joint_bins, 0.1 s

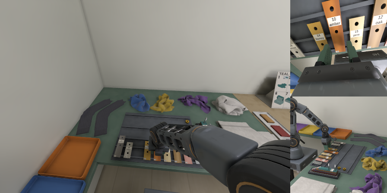R joints -31 -3 139 -6 38 34, 325 142 59, 13 0 -99, 2 -100 0, 44. Torso joints 405. Base. Camera 27 176 628, 80 9 -60, 11 -99 0

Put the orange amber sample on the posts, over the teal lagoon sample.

127 128 129 128 127 129 119 128 128 128 128
